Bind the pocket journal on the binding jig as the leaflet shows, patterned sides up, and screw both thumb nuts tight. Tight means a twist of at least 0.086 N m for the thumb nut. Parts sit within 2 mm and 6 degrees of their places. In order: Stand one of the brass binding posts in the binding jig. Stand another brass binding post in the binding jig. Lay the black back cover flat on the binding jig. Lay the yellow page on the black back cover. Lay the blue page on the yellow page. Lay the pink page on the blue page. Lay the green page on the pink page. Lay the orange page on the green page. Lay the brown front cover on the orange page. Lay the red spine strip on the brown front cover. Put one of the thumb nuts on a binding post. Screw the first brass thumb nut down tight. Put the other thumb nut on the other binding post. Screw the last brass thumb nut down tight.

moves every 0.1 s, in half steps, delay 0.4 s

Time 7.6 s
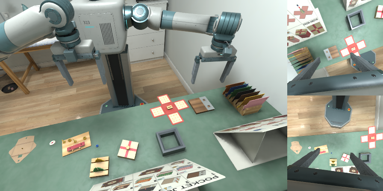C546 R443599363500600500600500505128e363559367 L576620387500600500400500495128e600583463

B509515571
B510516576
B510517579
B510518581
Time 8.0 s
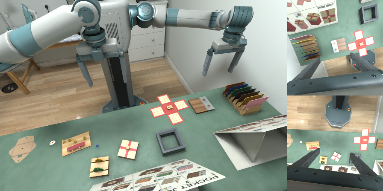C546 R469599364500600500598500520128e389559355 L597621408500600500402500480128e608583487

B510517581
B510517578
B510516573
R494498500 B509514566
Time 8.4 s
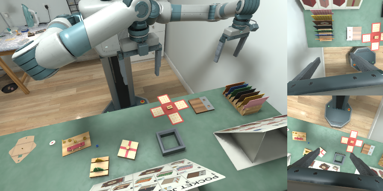C546 R505600371500600500591500542128e429559345 L619621443500600500409500458128e612583523

B508512559
B506511550
B505509540
B504506528
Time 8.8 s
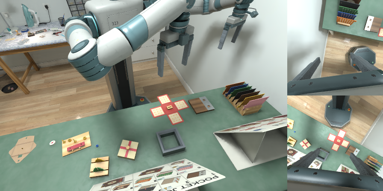C546 R537599386500600500580500561128e468559344 L633621481500600500420499440128e609583557

B502503516
hold
hold
hold
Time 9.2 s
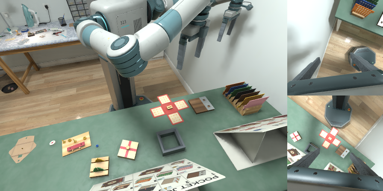C546 R553599398500600500572501570128e489559347 L637621504500600500428499430128e603583576

hold
hold
R488504490500504500460e486490492
R472510476500510500460e464476480
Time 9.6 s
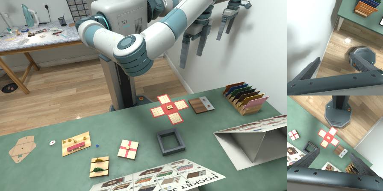C546 R553599398500600500571500570128e491559347 L636620505500600500429500430128e603583577

R448522452500518500460e426454462
R428534434500524500460e396448450
R414542418500530500460e382468444
R404546414500534500469e378502442
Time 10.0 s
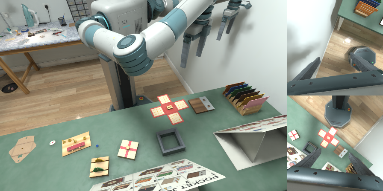C546 R552600397500600500572500569088e489558346 L637621505500600500429500430128e603583577

R400548414500536500500e380524446
R396548414500536500500e374532449
R394550418500536500500
R390548422500536500500
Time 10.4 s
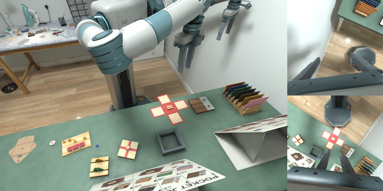C546 R540606385500600499582500557018e471552338 L636620505500600500429500430128e603583577

R388548428500534500500
R386548432500534500500
R382548436500534502500
R380546440500534502500e366528495
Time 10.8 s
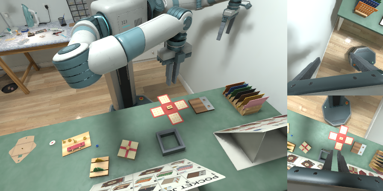C546 R524615372500600500592500540018e450557330 L637620505500600500429500430128e603583577

R378546446500534502500
R374546451500534500500
R372546457500532500500
R370544461500532500500
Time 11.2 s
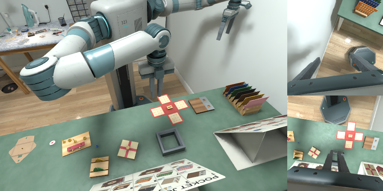C546 R506623361500600500598500521018e428564327 L636620505500600500429500430128e603583577

R368544465500532502500
R368542469500532502500
R366542475500532502500
R366540479500530500500
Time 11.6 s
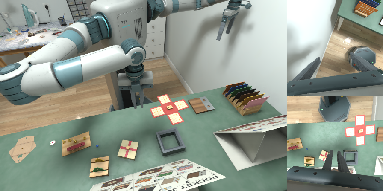C546 R486630353500600500600500503018e404568329 L636620505500600500429500430128e603583577

R364540481500530500500
R364540483500530500500
R364540485500530502500
R364540487500528502500
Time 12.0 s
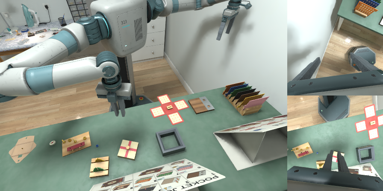C546 R464637348500600500599500485018e380573338 L636620505500600500429500430128e603583577

R364540489500528502500
R364540489500528500500
R370538485498528500500e408492606
R376538479498528500500e426494598
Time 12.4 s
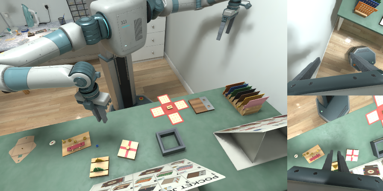C546 R443644345500600500595500469018e358574353 L636620505500600500429500430128e603583577

R386538472498528500500e440496586
R396540468500526500500e454494570
R414540472500522502500
R434540478500518502500
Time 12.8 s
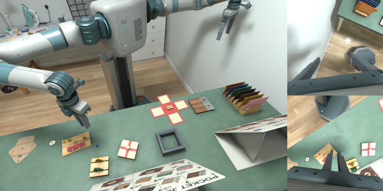C546 R422651343500600500589500454018e342572370 L636620505500600500429500430128e603583577

R460538486
R480536494
R492528498
R498522500
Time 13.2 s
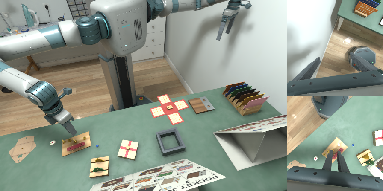C546 R407657338500600501582500443018e336571380 L636620505500600500429500430128e603583577

hold
hold
hold
hold
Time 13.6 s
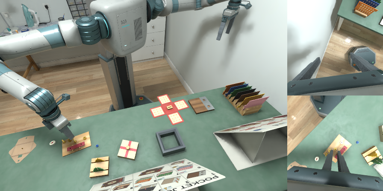C546 R404663337499600500581501441018e336571380 L636620505500600500429500430128e603583577

hold
hold
R498498502
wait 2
R498502502
R498508500
R498520500500498498500
R496528498498496498500
R496532498
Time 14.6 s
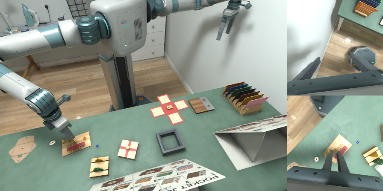C546 R404663337499600500581501441018e336571380 L636620505500600500429500430128e603583577

R498532500
R500530500500498500500e504508490
R500526500
R500520500
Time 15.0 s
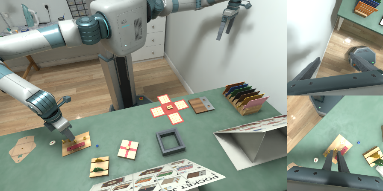C546 R404667337500600500581500442018e336571379 L636620505500600500429500430128e603583577

R498514500
hold
hold
hold
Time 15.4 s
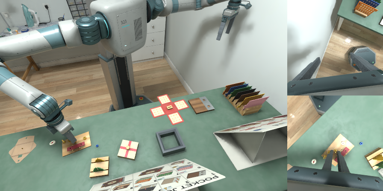C546 R404672337500600500582500443018e337572378 L636620505500600500429500430128e603584577

R500500502500500500482
hold
hold
hold
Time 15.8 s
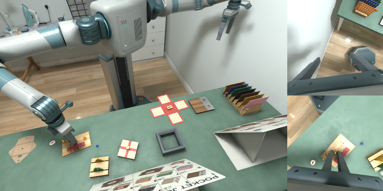C546 R404673336500600500582500443018e337572377 L636620505500600500429500430128e603584577

R498498502
hold
hold
R498490502
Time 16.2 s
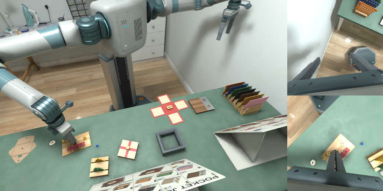C546 R404673337500600500582500443003e338572377 L636620505500600500429500430128e603584577

R500478502
R508456504
R520438508
R542422516
R564416524
R586418528
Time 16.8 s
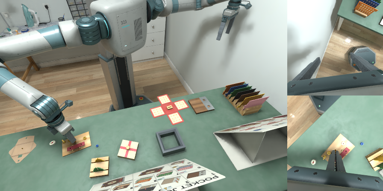C546 R404670337500600500582500443003e337572378 L636620505500600500429500430128e603584577

R600426530500498500500
R612446528
R622466524
R630484521
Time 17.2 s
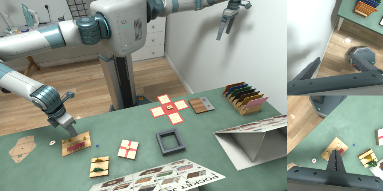C546 R413658340500600499582500443003e338571376 L636620505500600500429500430128e603584577

R636494519
R638498519500498498500
R638498521e630512397
R636498523500498498500e638506405
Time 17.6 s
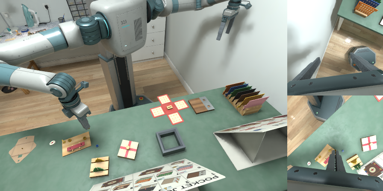C546 R432651344500600499582500443003e350573361 L636620505500600500429500430128e603584577

R636496523e642506415
R636498525e648504423
R636498525500498498500e652508435
R636498529
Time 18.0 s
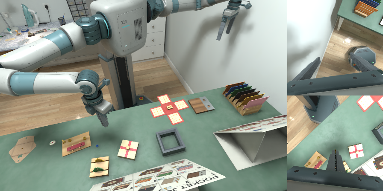C546 R455651347500600500583500444003e370576344 L636620505500600500429500430128e603583577

R634498531
R634498535500498498500
R634498539
R634498541e656504483
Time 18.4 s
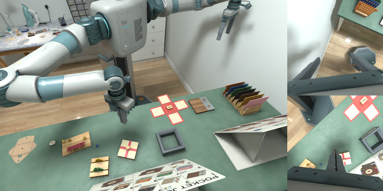C546 R477651350500600500583500445003e395576332 L636620505500600500429500430128e603583577

R632500545500498498500e656502493
R630498549
R628498553500498498500
R628498557
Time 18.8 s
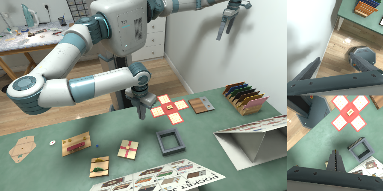C546 R499651356500600500584500445003e420578327 L636620505500600500429500430128e603583577

R626498561500498498500
R624500565
R622498568500498498500e638504541
R618498572e634498547
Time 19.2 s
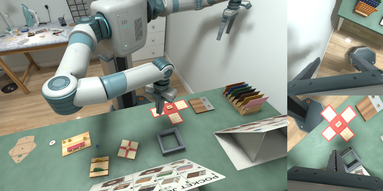C546 R521650364500600500584500446003e444578328 L637620505500600500429500430128e603583577

R618498574500498498500
R614498578
R612498580500498498500
R610498580
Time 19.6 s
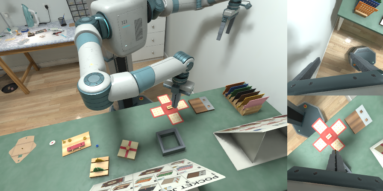C546 R541651375499600500585501447003e467579334 L637620505500600500429500430128e603583577

R608502578498498498500
R606514572
R602526562500498498500
R596542550500498498500
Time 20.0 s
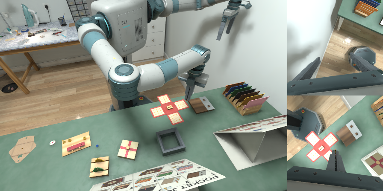C546 R560651388499600500585501448003e487579344 L637621505500600500429500430128e603583577

R588552538
R574556528
R558554520
R534550512
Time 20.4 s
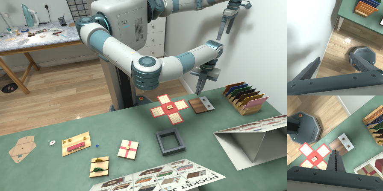C546 R577654399499600500586501448003e503582357 L637621505500600500429500430128e603583577

R516542506
R504532502
R498522500
hold
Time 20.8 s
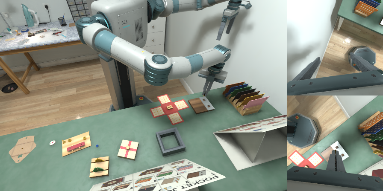C546 R588663403499600500586501449003e511587367 L637621505500600500429500430128e603583577

hold
R498500500
hold
hold
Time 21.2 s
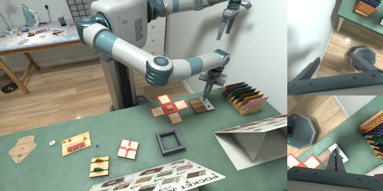C546 R589668403500600500586500449003e512590368 L636620505500600500429500430128e603583577

hold
hold
R496498500
hold
R494498498
hold
R496496500
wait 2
R498498500
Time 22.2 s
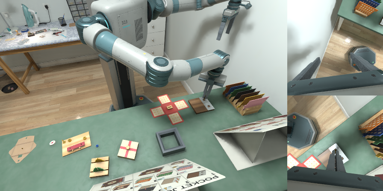C546 R588668403500600500586500449003e511590367 L637620505500600500429500430128e603583577

R498500500
R498504498
R498508500500498500500
R498510500
R498510500
R498510500
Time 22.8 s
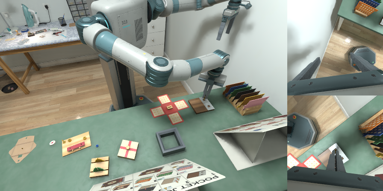C546 R588668403500600500586500449003e512590367 L637620505500600500429500430128e603583577

R496510500
R496510500
R496508500
R498506500
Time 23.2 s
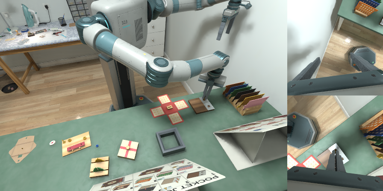C546 R589670403500600500586500449003e512591368 L637621505500600500429500430128e603583577

hold
hold
R496500500
hold
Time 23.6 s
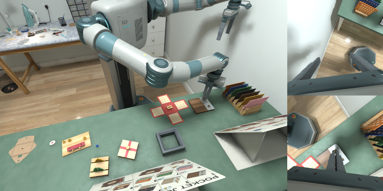C546 R589672403500600500586500449003e512592368 L636620505500600500429500430128e603583577

hold
R496500500500500500515
hold
hold
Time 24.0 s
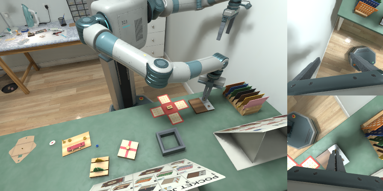C546 R589672403500600500586500449003e512592368 L637620505500600500429500430128e603583577

hold
R498492500
R498482500
R492466498500502500500
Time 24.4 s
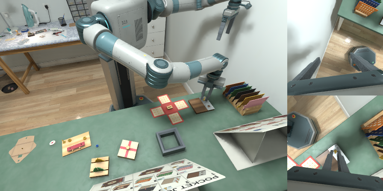C546 R588673403500600500586500449018e512592368 L637621505500600500429500430128e603583577

R484446496500504500500
R464428490500510500500
R440416482500516500500
R418416470500524500500
R402424460500530500500
